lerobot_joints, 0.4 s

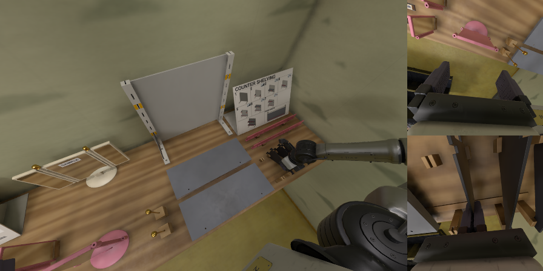R joints 71 106 -122 124 -120 47 -143, 172 -517 59, -1 0 -100, -14 -99 0, 3. L joints -12 121 21 131 117 -76 46, 351 341 409, 0 0 -100, 0 -100 0, 94. Torso joints 380. Head -35 58. Camera 217 -40 735, 43 -30 -85, -57 -82 0
{"right_j1.pos": 71.1, "right_j2.pos": 105.8, "right_j3.pos": -122.4, "right_j4.pos": 124.2, "right_j5.pos": -119.5, "right_j6.pos": 46.8, "right_j7.pos": -143.4, "right_grip.pos": 3, "left_j1.pos": -11.6, "left_j2.pos": 120.6, "left_j3.pos": 20.5, "left_j4.pos": 130.8, "left_j5.pos": 117.5, "left_j6.pos": -75.8, "left_j7.pos": 46.0, "left_grip.pos": 100, "t1.pos": 380.0, "pan.pos": -34.9, "tilt.pos": 58.0}

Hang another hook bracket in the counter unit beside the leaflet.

{"right_j1.pos": 70.5, "right_j2.pos": 109.7, "right_j3.pos": -116.6, "right_j4.pos": 127.6, "right_j5.pos": -115.6, "right_j6.pos": 51.5, "right_j7.pos": -146.8, "right_grip.pos": 0, "left_j1.pos": -11.6, "left_j2.pos": 120.6, "left_j3.pos": 20.5, "left_j4.pos": 130.8, "left_j5.pos": 117.5, "left_j6.pos": -75.8, "left_j7.pos": 46.0, "left_grip.pos": 100, "t1.pos": 380.0, "pan.pos": -34.8, "tilt.pos": 58.0}
